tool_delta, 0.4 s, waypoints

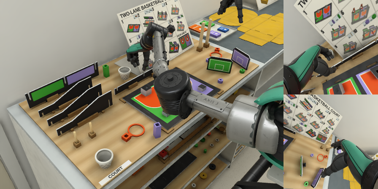R 389 455 1132, 0 100 0, -56 0 83, 96, tips 15 -12 123, 21 106 124, 4 106 125, -13 107 122, -28 104 102. L -8 606 967, 0 100 -1, 69 0 -72, 30, tips 15 -24 125, 24 -69 125, 6 -69 125, -10 -40 66, -22 -39 60. Base. Camera 707, 0 62 78, 100 0 0

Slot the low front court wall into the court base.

R500500500 L501494516501500500499t500500500i500500500m500500500r500500500l500500500 B500500500
